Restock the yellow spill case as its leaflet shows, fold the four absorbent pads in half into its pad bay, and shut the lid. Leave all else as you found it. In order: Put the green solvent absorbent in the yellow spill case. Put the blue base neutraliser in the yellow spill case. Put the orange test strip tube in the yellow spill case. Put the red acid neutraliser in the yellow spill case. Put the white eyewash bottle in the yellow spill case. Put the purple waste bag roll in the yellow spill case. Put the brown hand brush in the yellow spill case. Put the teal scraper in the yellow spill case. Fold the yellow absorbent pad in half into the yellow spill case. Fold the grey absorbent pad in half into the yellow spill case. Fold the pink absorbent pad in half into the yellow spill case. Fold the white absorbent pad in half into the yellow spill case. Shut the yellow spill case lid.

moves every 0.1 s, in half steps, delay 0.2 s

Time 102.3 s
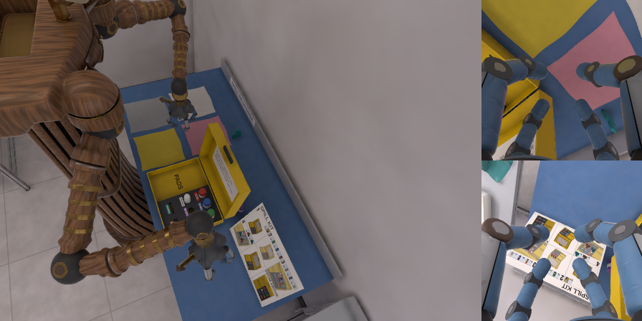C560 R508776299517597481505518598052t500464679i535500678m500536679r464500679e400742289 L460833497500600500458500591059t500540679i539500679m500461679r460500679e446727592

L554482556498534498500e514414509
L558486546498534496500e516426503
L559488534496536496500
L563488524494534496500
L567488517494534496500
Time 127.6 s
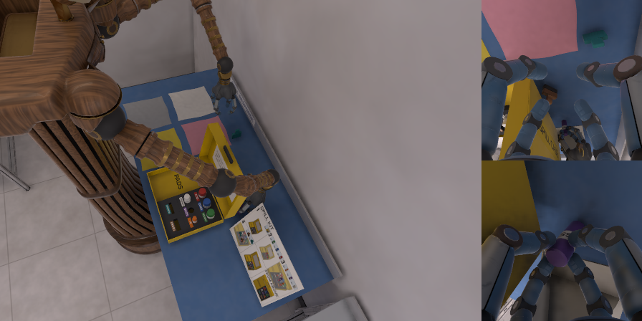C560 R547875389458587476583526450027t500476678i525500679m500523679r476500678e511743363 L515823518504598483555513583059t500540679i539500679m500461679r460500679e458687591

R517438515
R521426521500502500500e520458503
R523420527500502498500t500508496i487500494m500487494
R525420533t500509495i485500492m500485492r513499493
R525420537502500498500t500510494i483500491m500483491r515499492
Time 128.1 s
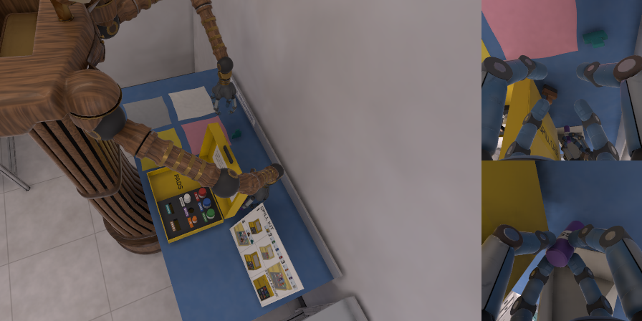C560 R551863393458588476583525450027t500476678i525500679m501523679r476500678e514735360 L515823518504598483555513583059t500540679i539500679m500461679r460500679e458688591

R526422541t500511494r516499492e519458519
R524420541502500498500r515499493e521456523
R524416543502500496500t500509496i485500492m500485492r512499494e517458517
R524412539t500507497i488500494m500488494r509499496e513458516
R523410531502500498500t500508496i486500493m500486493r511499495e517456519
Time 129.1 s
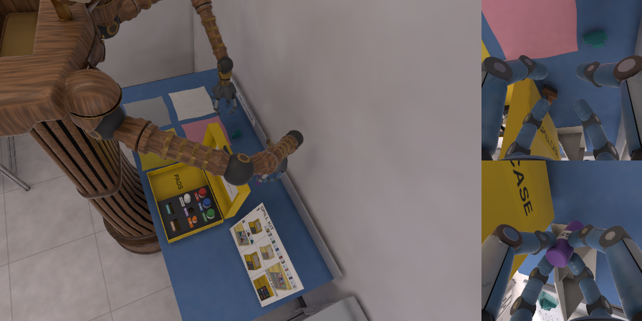C560 R566817410464591478584522451027t500476678i525500678m500522679r476500678e522708359 L515823518504598483555513583059t500540679i539500679m500461679r460500679e458687591

R519414475500506502500e502460496
R518432453500510502500e495470482
R517450429500514500500e493480470
R515466411500516500500e486488458
R512476405500518500500t500507496i488500494m501488494r509500496e486494460
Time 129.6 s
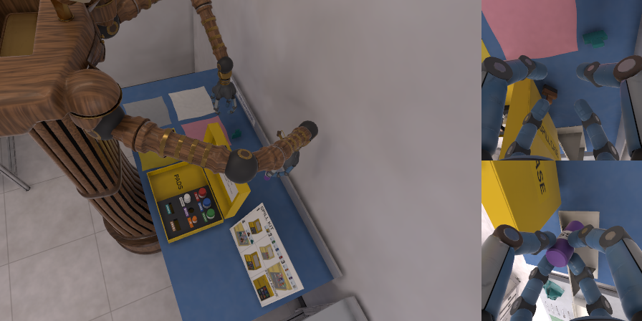C560 R572793404462590480582522448026t500476678i525500678m500522679r477500678e522695354 L515823518504598483555513583059t500540679i539500679m500461679r460500679e458687591

R510478406500518502500e487500464
R510476408500518502500e485496469
R507480410498518500500i488501494e483498467
R501480410498520500500e481496465
R483494411500524500500t500508496i487501493m500487493r510499495e474502451
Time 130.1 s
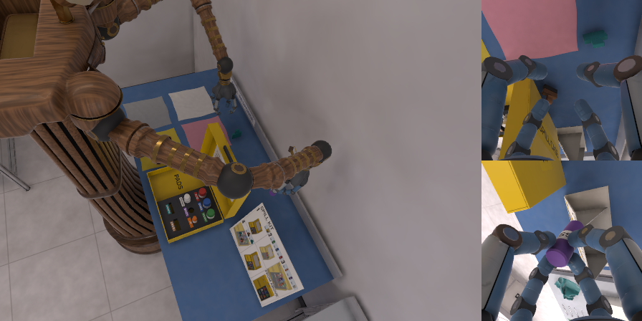C560 R576786379459590487572523435027t500476678i525500678m500522679r476500678e517691340 L515823518504598483555513583059t500540679i539500679m500461679r460500679e458688591

R465500413500528500500
R447510422498528500500
R435518430500530500500m501487493
R427524437500532500500e445506428
R426524441500532500500t500509496i485501493m501485493r512500495e443502434
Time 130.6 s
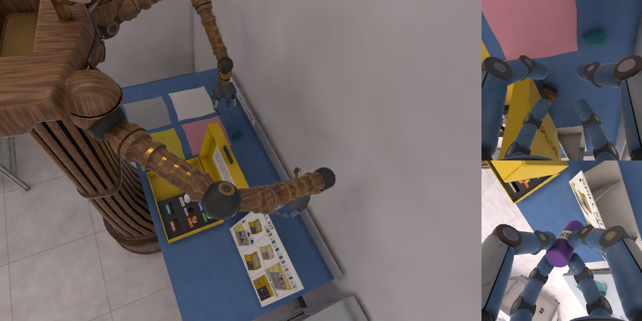C560 R570786356457590496555523420027t500476678i524500678m500522679r476499678e507689322 L515823518504598483555513583059t500540679i539500679m500461679r460500679e458687591

R426522443500530500500t500510495i485501492m501485492r513500494
R428522441500530500500t500511495i483501491m501483491r515500493
R426526445500532502500
R422530453502532502500e432512447 Le504506500
R419534471502532500500m501482490
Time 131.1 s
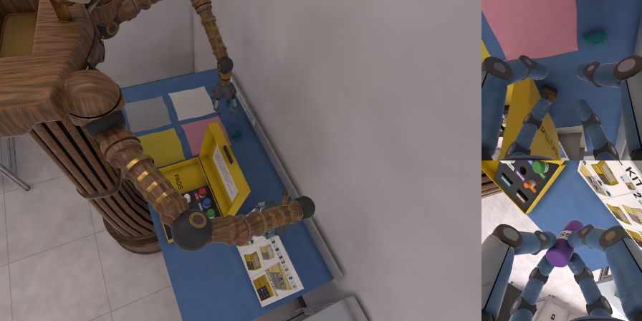C560 R551793339459591508530522407026t500476678i524500678m500522679r476500678e488690301 L515823518504598483555512583059t500540679i539500679m500461679r460500679e458688591

R420538489500532500500
R420544505500532500500
R420548511500530500500e437524468
R420550513500530500500e439522472
R420550513500530500500e437524474
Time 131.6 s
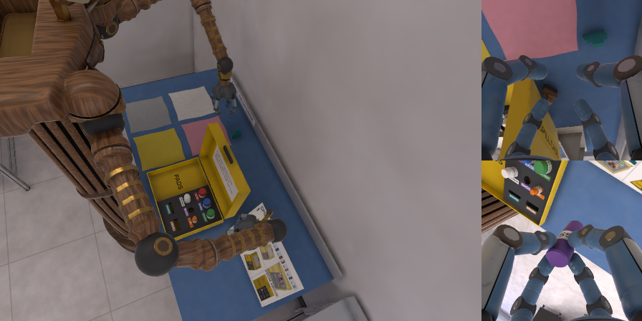C560 R531803333463590521500522403026t500476678i524500678m500522679r477500678e467694288 L515823518504598483555512583059t500540679i539500679m500461679r460500679e458688591

R418550511500530500500e435526476
R416550513500530500500e433524479
R421550525502528500500e441526484
R427548539502524500500
R436546555500518500500
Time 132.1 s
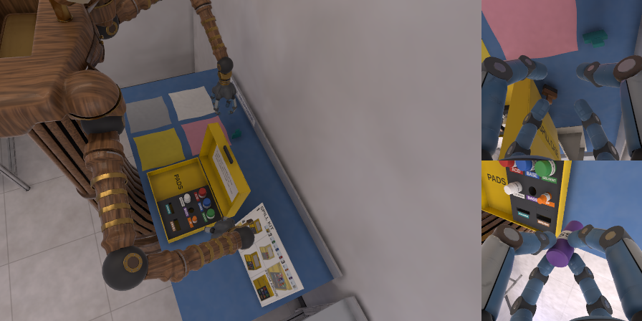C560 R509818336470591530472522406026t500476678i524500678m500522679r477500678e448700280 L515823518504598483555512583059t500540679i539500679m500461679r460500679e458688591

R445542566500512500500
R453540574500510500500
R455540576500510500500
R453540576500508498500e506534508
R453540574500508498500e508536510
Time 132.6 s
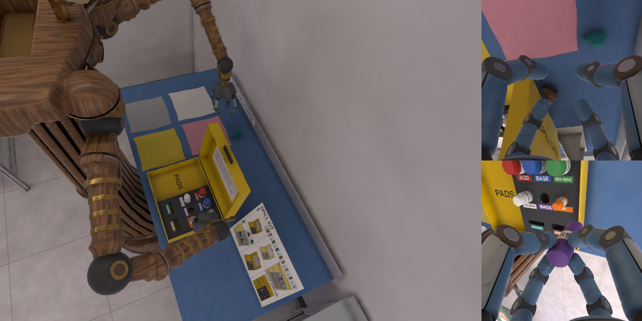C560 R493831352475590535457522412026t500476678i524500678m500522679r477500678e439708279 L515823518504598483555512583059t500540679i539500679m500461679r460500679e458688591

R455538576500508500500e508544512
R459540576500508500500e511552516
R467544573500506498500e515556519
R475550569m502482490r513499494e519562525
R484554555500502500500e519562527
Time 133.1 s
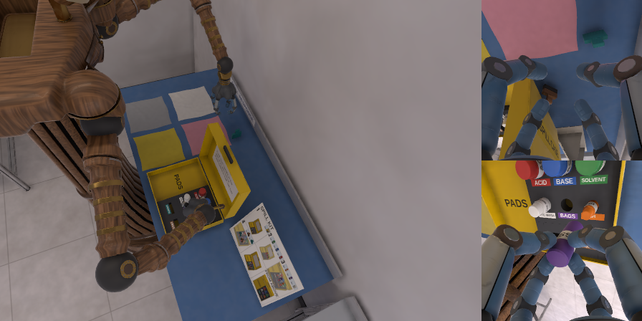C560 R482843372478590537451522416026t500476678i524500678m500522679r477500678e440720282 L515823518504598483555512583059t500540679i539500679m500461679r460500679e458688591

R491554538e517554525
R495550520e513542522
R496542506e507530516
R496524500e502516508
Re502508504
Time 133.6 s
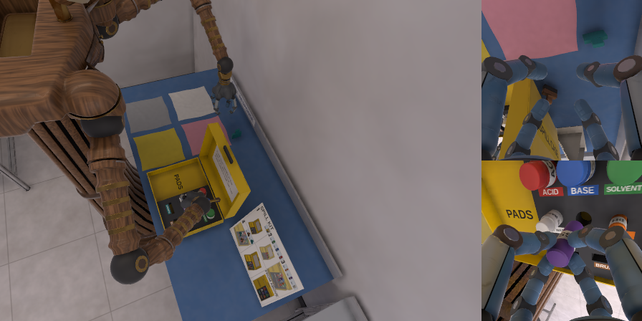C560 R478858385478590537449522417026t500476678i524500678m501522679r477499678e444734288 L515823518504598483555512583059t500540679i539500679m500461679r460500679e458688591

hold
hold
hold
hold
R498498502
hold
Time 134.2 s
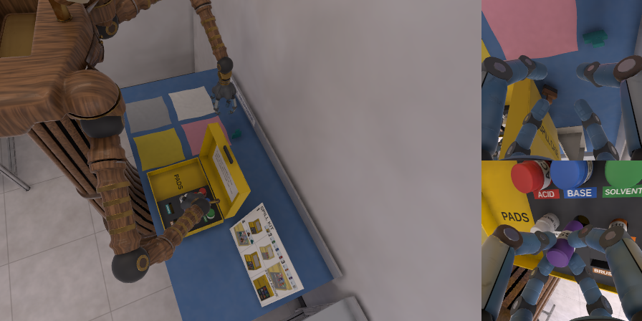C560 R478861385479590537449522417026t500476678i524500678m501522679r477499678e444736289 L515823518504598483555512583059t500540679i539500679m500461679r460500679e458688591

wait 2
R496502500498500498500
R494504500494500494500
R494506500492500494500
R496506500494500496500e490518506
R498508500e480526509
R498512500e480528509
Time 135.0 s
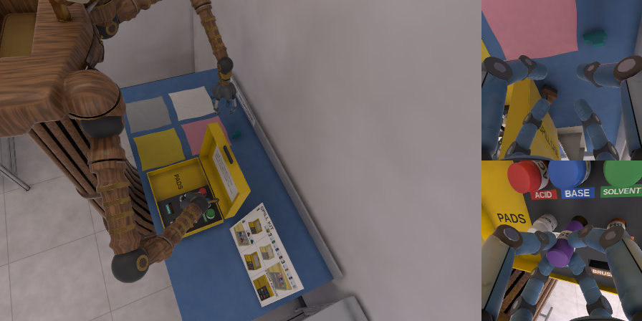C560 R478862385481592534450521416026t500476678i524500678m501522679r477499678e444737289 L515823518504598483555512583059t500540679i539500679m500461679r460500679e458688591

R496514500e490522508
R496516500498500500500
R496516500
R496516500
R498516500
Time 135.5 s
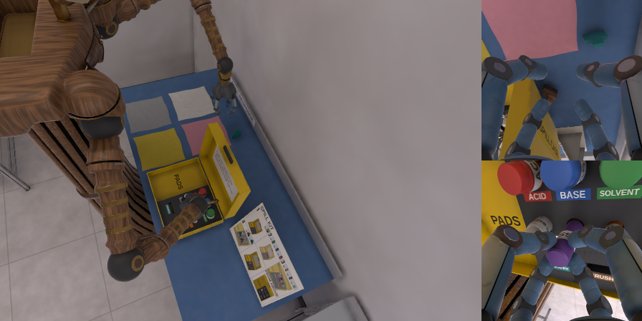C560 R478866384482593533450520416026t500476678i524500678m501522679r477499678e439743291 L515823518504598483555512583059t500540679i539500679m500461679r460500679e458688591

R498516500
R498516500
R498514502
R498512502
R498510500
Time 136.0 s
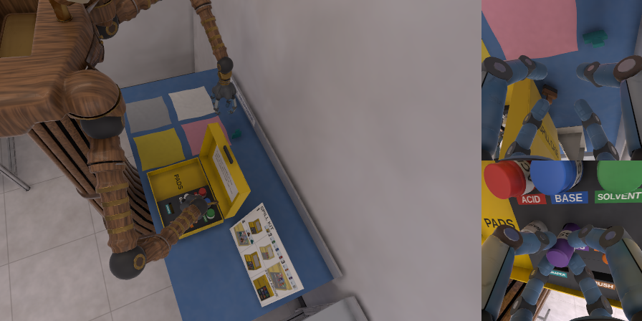C560 R478870384482593533450520416026t500476678i524500678m501522679r477499678e439745292 L515823518504598483555512583059t500540679i539500679m500461679r460500679e458688591

R498506500t501511494i482502491m501481489r512500494
hold
hold
hold
Rt500505497i491501496m501490495r506500497
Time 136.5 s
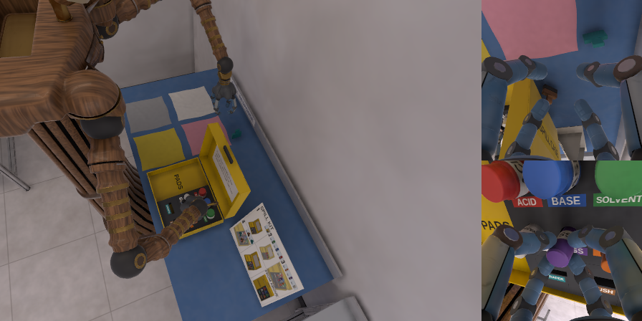C560 R478873384482593532450520416026t500477678i524500678m500522679r477500678e439747293 L515823518504598483555512583059t500540679i539500679m500461679r460500679e458688591

Rt500499500i499500500m500499500r501500500
Ri501500500m500501500r499500500
Rt500499500i502500500m500502500r499500500
Rt500498499i502500499m500502499r498500499
Rt500497499i502500499m500502499r497500499
Rt500494500i505500500m500507500r494500500
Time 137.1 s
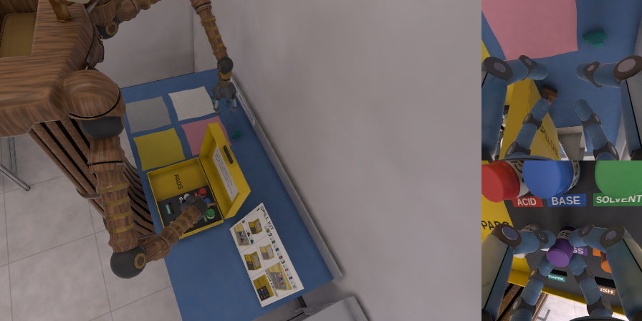C560 R478873384482593532450520416030t500475678i526500679m500524679r475500679e439747293 L515823518504598483555512583059t500540679i539500679m500461679r460500679e458688591

Rt500496501
hold
Rt500499501
hold
hold
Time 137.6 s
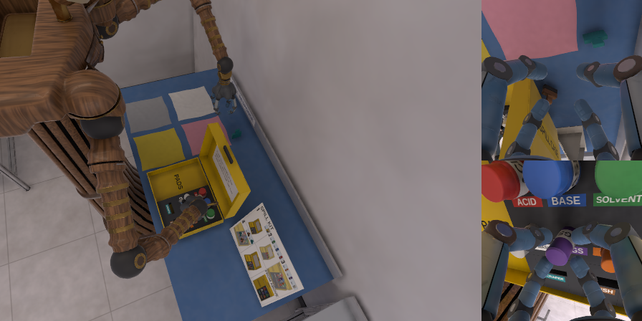C560 R478873384482593532450520416043t500469678i531500679m500531679r469500678e439747293 L515823518504598483555512583059t500540679i539500679m500461679r460500679e458688591

R500480496
R504458492e505472486
R507440486e505458478
R507430482502496498500e503452476
R513424471504488496500e503440472
R519424463506482494500e507432472
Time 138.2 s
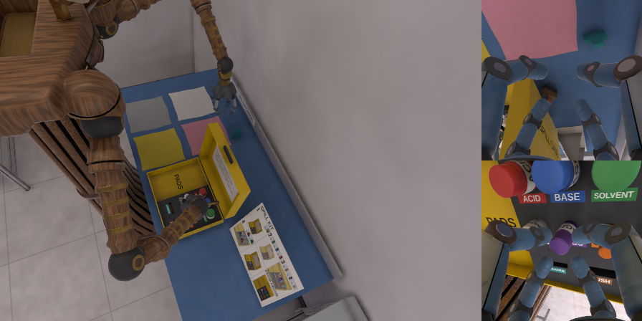C560 R479865382482593532450520416044t500468679i532500679m500532679r469500678e439741290 L515823518504598483555512583059t500540679i539500679m500461679r460500679e458688591

R522430459508476490500e507430474
R526434459510472488500
R526438455510470488500
R524440453510468490500
R524440451510468490500
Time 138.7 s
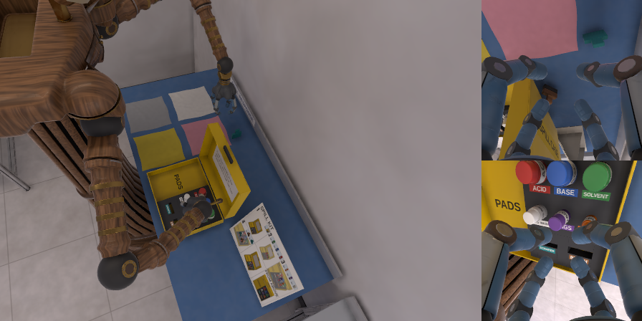C560 R485846373484593534468528409044t500468679i532500679m500532679r469500678e439723282 L515823518504598483555512583059t500540679i539500679m500461679r460500679e458688591

R526440451510470488500
R526440453510470488500
R526438457510470488500t500497500i503500500m500503500r497500500
R527434467510468488500t500495500i505500500m500505500r494500500e496462494
R529432481510468488500t500497500i503500500m500503500r497500500e504464496
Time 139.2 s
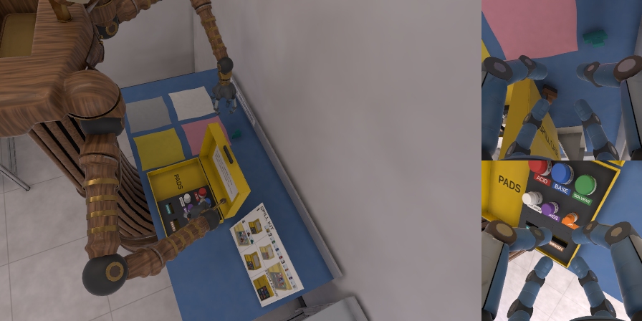C560 R492830359484591537498537407044t500468679i532500679m500532679r469500678e435708278 L515823518504598483555512583059t500540679i539500679m500461679r460500679e458688591

R532430491510470488500t500494500i507500500m500507500r493500500e508468498
R532426499510470488500t500497500i503500500m500503500r497500500
R534424501510470488500t500492500i508500500m500508500r492500500
R532426503510470488500t500498500i503500500m500503500r497500500
R534428505508468488500t500493500i507500500m500507500r493500500
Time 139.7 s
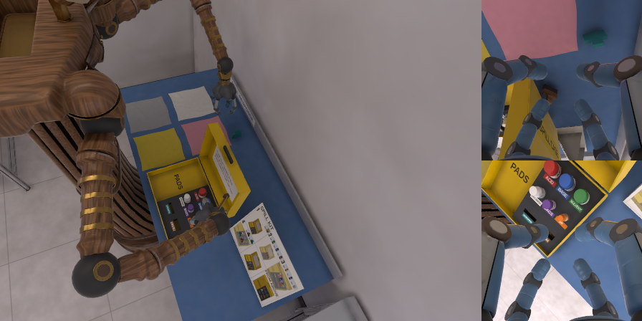C560 R501811354484590540530543415057t500462679i538500679m500538679r462500678e434698277 L515823518504598483555512583059t500540679i539500679m500461679r460500679e458688591

R534428507508468488500t500498500i503500500m500503500r497500500e524480503
R536428507510470488500t500492500i508500500m500508500r492500500e526482505
R540430508510470488500t500498500i503500500m500503500r497500500e528486505
R549442518510470490500t500493500i507500500m500507500r493500500e553492512
R555458532508470494500t500490500i510500500m500510500r489500500e575502519
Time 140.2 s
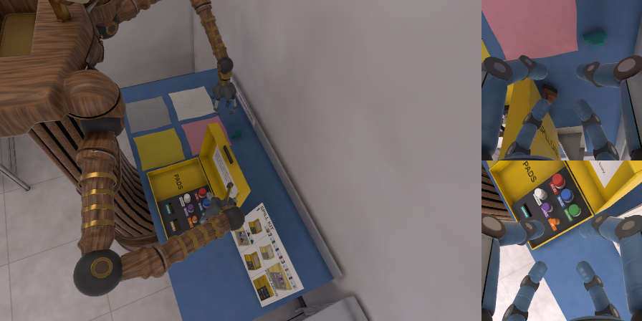C560 R511791355483589542558544431071t500455679i545500679m500545679r455500678e437692277 L515823518504598483555512583059t500540679i539500679m500461679r460500679e458688591

R560482550506472498500t500485500i515500500m500515500r484500500
R560506564504478500500t500483500i518500500m500518500r482500500
R563516566504480502500t500487500i514500500
R560516562504480502500t500493500e606528552
R559516564502482500500e600524556
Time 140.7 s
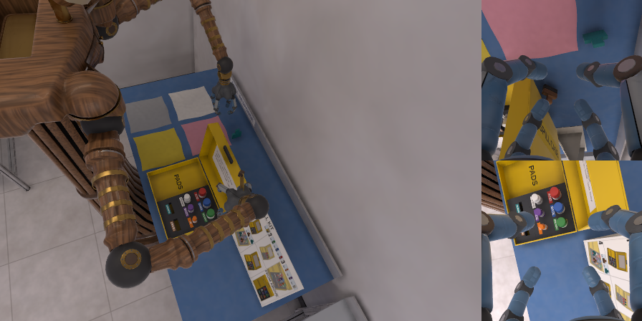C560 R526783365476587543575545452104t500437679i561500679m500561679r438500679e456694283 L515823518504598483555512583059t500540679i539500679m500461679r460500679e458688591

R555520566502482500500e594528560
R533538565502486500500e576536555
R510558560502490500500e556542546
R488568549e529544529
R474570541e515542519
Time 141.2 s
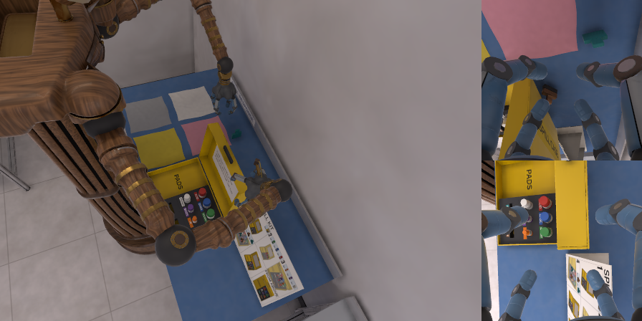C560 R541790382466585540581548467119t500431679i570500679m500569679r431500678e481702297 L515823518504598483555512583059t500540679i539500679m500461679r460500679e458688591

R469564533
R471554527
R479544521
R485536519
R490518510
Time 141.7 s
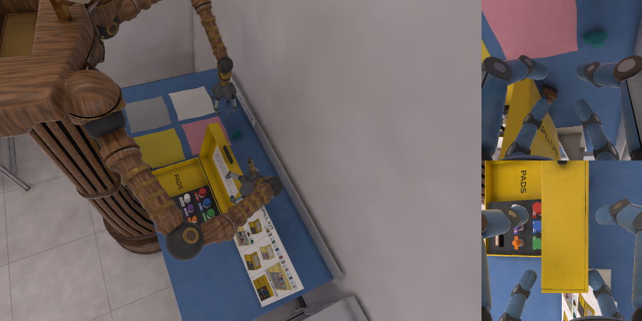C560 R536808392465585540582548469119t500431679i570500679m500569679r431500678e484712301 L515823518504598483555512583059t500540679i539500679m500461679r460500679e458688591

R494504504
hold
hold
hold
hold
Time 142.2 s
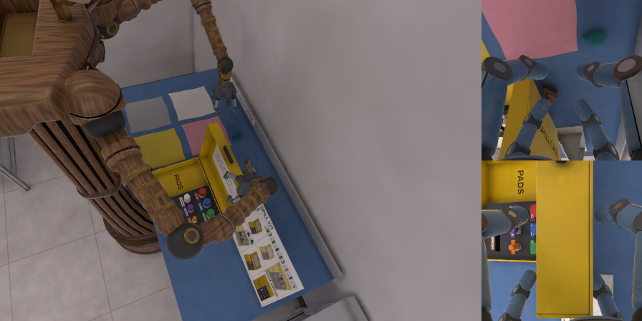C560 R534813395466585540582548469119t500431679i570500679m500569679r431500678e484716302 L515823518504598483555512583059t500540679i539500679m500461679r460500679e458688591

R496498500t500505500i495500500m500495500r505500500 L504502494
R496496498 L509508484
R492496498500500498500t500505500i495500500 L515510477
R488496496502500496500i496500500m500496500r504500500 L519510471
R482494495502500496500t500506499i491500499m500491499r509500499 L525510467e533518469
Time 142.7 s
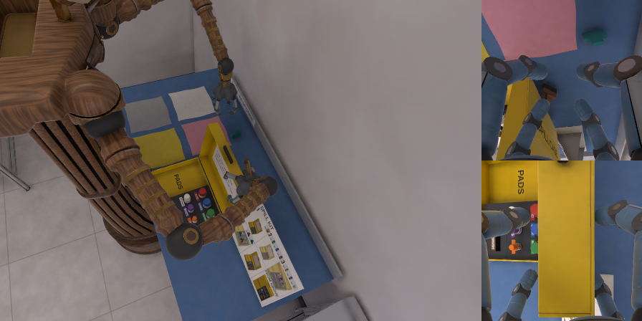C560 R534813394466585540582548469112t500434679i567500679m500566679r434500679e484716302 L516824516504598483555512583059t500540679i539500679m500461679r460500679e460689590

R478492493502500496500t500501500i498500500m499499500r501500500 L527510463e537516465
R474492489502500494500t500499500 L529514461
R467494487504500492500 L528518457502498500500
R463490485504500492500i502499500e463492473 L528514457502498502500
R459494486504500492500e463494475 L522518457502498502500t500499500i499500500m500502500r501500500
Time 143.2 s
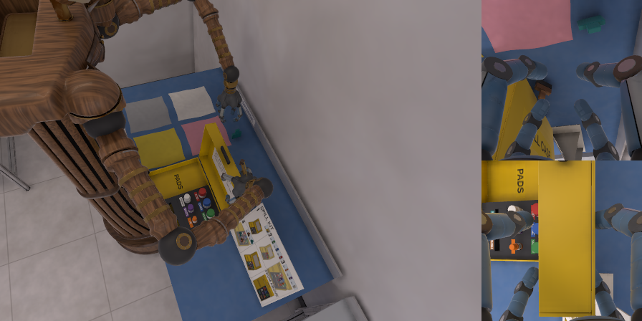C560 R530812392470586541584544469106t500438679i562501679m501563679r439500678e478715298 L524828507503598483555513583059t500540679i539500679m500461679r460500679e468694582

R459494486504500490500m498500499e457496474 L520518455502496504500m500501500
R457494486506500490500m497500499e451502474 L520516453502496504500t500498500i498500500m500502500r502500500
R455496486506500490500i499500500e449500474 L516516451504496506500t500497499i496500499m500505498r504500499
R455496486506500490500m497499500e447502476 L512518451504494508500t500498500i498500500m500502500r502500500
R457498486504500490500 L512518451504494508500t500498499i497500499m500503499r503500499
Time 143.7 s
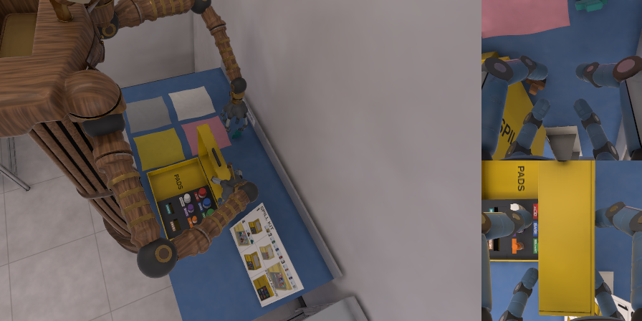C560 R521810388478587545588537471109t500436679i564500679m501565678r437500678e464713289 L531833494500599485552513584057t500538679i538500679m500462679r461500679e477701570

R457500484504500490500 L512518451504494508500t500495499i493500498m500507498r507500498
R457502486506500492500m498498500 L512518451506494508500t500500501i499500500m500501500r501500500e531526433
R457504488506500492500 L512518453506494508500t500498499i496500499m500504499r504500499e531526429
R461504487504500492500m498498501 L510516458504494508500t500500501i501500502m500498502r499500502e522526441
R463504487504500492500 L509512462502494508500t500498500i498500500m500502500r502500500e518526445
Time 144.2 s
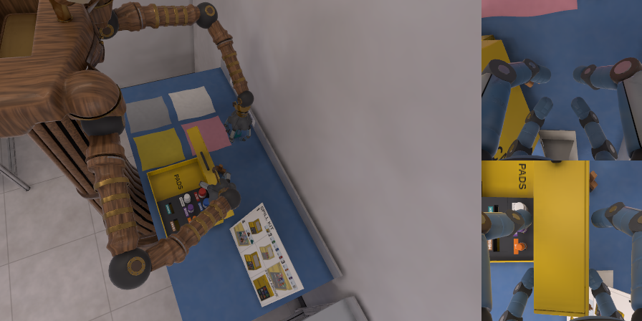C560 R510811384486586549592530473108t500436679i564500679m499564678r437500678e448713282 L535838481492599489546513588046t500534678i532500677m500468677r467500677e486708554

R468504489504500492500m499499501 L507512468502496506500t500500501i501500501m500499501r499500501
R470502491502500494500m500499500 L507510472504496504500t500498499i497500499m500504499r503500499
R476502493502500494500m501500500 L503508478502496504500t500500501i501500501m500499501r499500501
R480502493 L501506482502498504500
R488502496502500498500m501500499 L502504490t500501501
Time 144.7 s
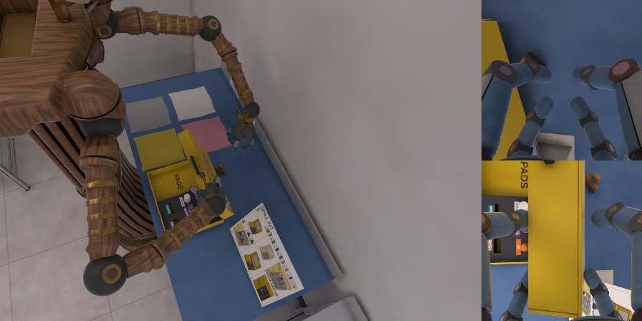C560 R501812380493585551594523474107t500436679i564500679m498563679r437500678e433714279 L538842470486599492541513590045t500533679i532500678m500468678r468500678e490713540

Li501500500
hold
hold
Rm500501500
hold
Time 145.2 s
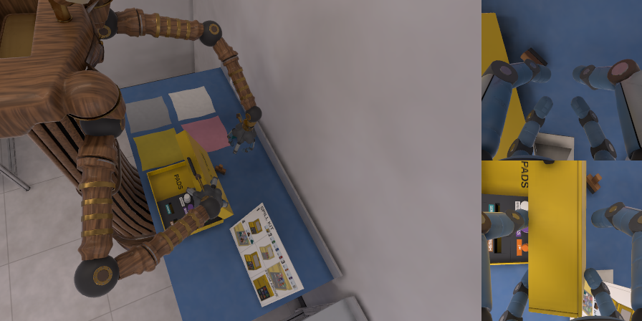C560 R499813379495585553594522474108t500436679i564500679m500563679r437500678e428715279 L538843467484598493540513591046t500533679i533500679m500467679r467500679e491715537

L498496502
hold
R496498502
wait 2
L486504493
L473510483
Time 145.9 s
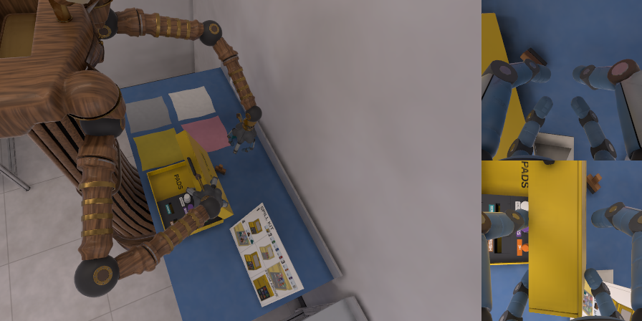C560 R499813379495585553594522474108t500436679i564500679m500564678r437500678e428715278 L539843468484598493540513591046t500534679i533500679m500467679r467500679e491715537

L465516473e503506484
L461518467
L455522464
L450526462
L451530466e501518476
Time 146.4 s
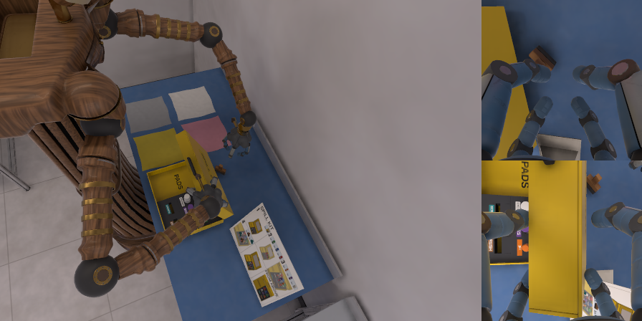C560 R499813379495585553594522474108t500436679i564500679m500564678r437500678e428715278 L531847461484598493540513591047t500534679i533500679m500467679r467500679e492716535

L453534472e501520474
L463536477e497524478
L471538485e495530480
L482532493e495526484
L486526497
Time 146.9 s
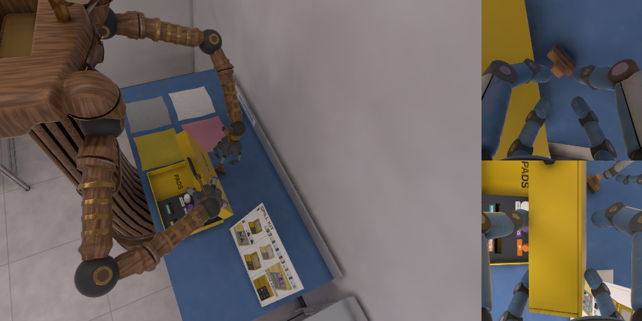C560 R499813379495585553594522474108t500436679i564500679m500564678r437500678e429715278 L520857453484598494540513591047t500534679i533500679m500467679r467500679e492721529

L492514498
hold
hold
hold
L496504502
L494512502
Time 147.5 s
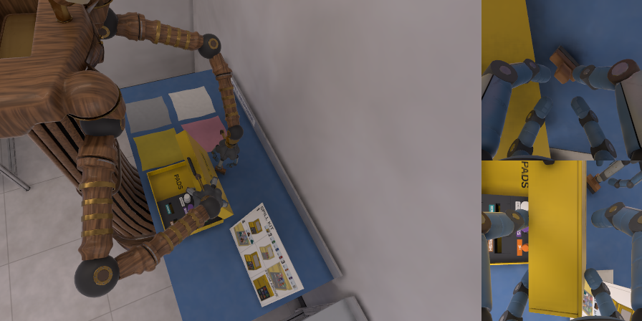C560 R499813379495585553594522474108t500436679i564500679m500564678r437500678e429715278 L518862452484598493540513591047t500534679i533500679m500467679r467500679e491725527

L494520502
L494524502
L492526502
L492526502
L494524500500498498500
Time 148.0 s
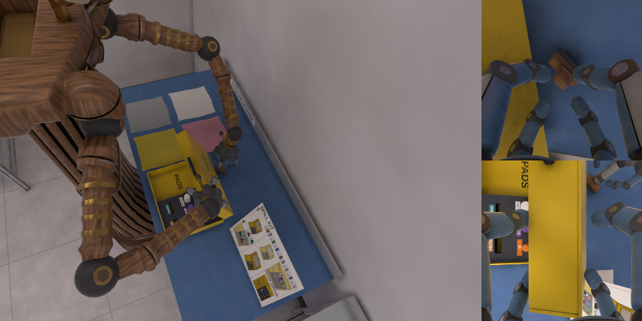C560 R499813379495585553594522474108t500436679i564500679m500564678r437500678e429715278 L517866452484598493540513591047t500534679i533500679m500467679r467500679e490729526

Rt500501500 L494522500
L496518500e488528496
L496514500e486530501
hold
L496500502
